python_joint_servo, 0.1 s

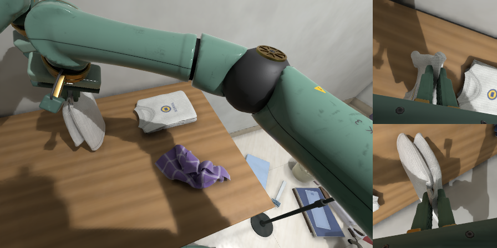R joints 104 -21 -80 63 96 -75 90, 483 295 1034, 26 56 -79, -37 81 45, 10. L joints 91 48 -56 89 114 -134 -76, 606 355 1036, 30 13 -94, 41 -91 0, 7. Torso joints 254. Base. Head 0 50. Camera 180 -1 1284, 64 0 -77, 0 -100 0
right.servo_j([1.823, -0.374, -1.395, 1.098, 1.672, -1.306, 1.574])
right.gripper.move(0.010)
left.servo_j([1.596, 0.843, -0.975, 1.545, 1.995, -2.339, -1.329])
left.gripper.move(0.007)
torso.move(0.254)
base.move(0.000, 0.000, 0.000)
head.move(-0.001, 0.874)

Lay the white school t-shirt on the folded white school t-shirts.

right.servo_j([1.825, -0.380, -1.396, 1.093, 1.673, -1.308, 1.579])
right.gripper.move(0.005)
left.servo_j([1.592, 0.847, -0.970, 1.547, 1.994, -2.336, -1.339])
left.gripper.move(0.004)
base.move(0.014, -0.026, -0.034)
